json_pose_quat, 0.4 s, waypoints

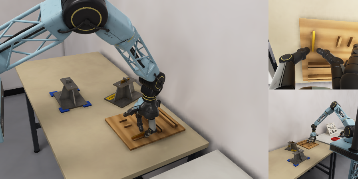R 739 -38 868, -1 7 -100, -14 99 7, 21, tips 0 -23 176, 30 125 157, 0 21 178, -30 124 158. Camera 269 -901 1614, 37 79 -48, 92 -39 6
{"arm": {"position": [0.739, -0.038, 0.868], "rotation": [0.004, 0.073, -0.997, -0.035], "gripper": 0.021, "thumb": [0.000, -0.023, 0.176], "index": [0.030, 0.125, 0.157], "middle": [0.000, 0.021, 0.178], "ring": [-0.030, 0.124, 0.158]}}

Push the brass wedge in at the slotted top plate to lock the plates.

{"arm": {"position": [0.739, -0.039, 0.864], "rotation": [0.003, 0.073, -0.997, -0.034], "gripper": 0.006, "thumb": [0.000, -0.015, 0.176], "middle": [0.000, 0.012, 0.178], "ring": [-0.030, 0.124, 0.157]}}
